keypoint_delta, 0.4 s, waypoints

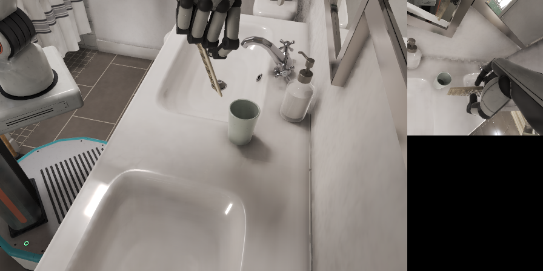R 12 337 518, -11 99 -7, 55 0 -84, 16, tips 24 41 155, 25 91 156, 9 64 89, -14 61 79, -31 59 72. Camera 588, 3 75 66, 100 -4 0

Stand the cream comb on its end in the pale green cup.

R577507491505500484488500510t501507497i501494498m500500500r500500500l501500501
